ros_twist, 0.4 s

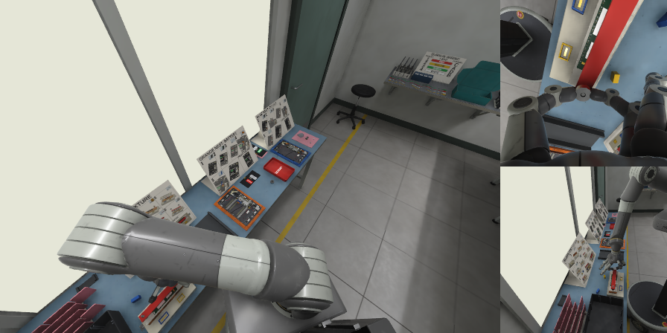R 261 409 89, 0 0 -100, 59 80 0, 19, tips 0 -23 157, 30 112 167, 0 19 159, -30 110 169. Base. Camera 14 135 1061, 62 -19 -76, -29 -96 0

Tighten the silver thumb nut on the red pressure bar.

twist: {linear: {x: 0.000, y: 0.000, z: 0.000}, angular: {x: 0.00, y: 0.00, z: -1.62}}
gripper: {position: 0.004}
thumb: {thumb_x: 0.000, thumb_y: 0.000, thumb_z: 0.000}
index: {index_x: 0.000, index_y: -0.019, index_z: 0.011}
middle: {middle_x: 0.000, middle_y: 0.000, middle_z: 0.000}
ring: {ring_x: 0.000, ring_y: -0.018, ring_z: 0.009}
cmd_vel: {linear: {x: 0.000, y: 0.000}, angular: {z: 0.000}}
